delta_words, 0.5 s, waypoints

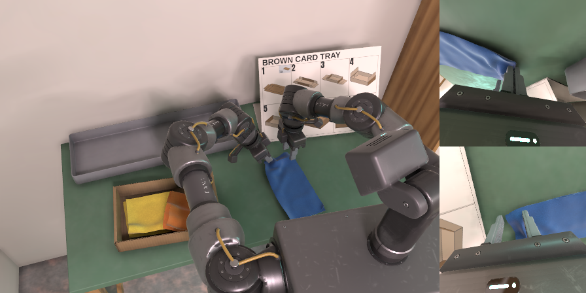R 215 1178 881, 2 100 -4, 36 -4 -93, 40. L 141 1178 855, 48 87 9, -33 8 94, 2. Base. Camera 1203, -2 79 61, 100 2 0

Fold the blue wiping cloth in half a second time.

R left 3 down 6 away 1 L down 2 tipaway 0 close 2 B500500500
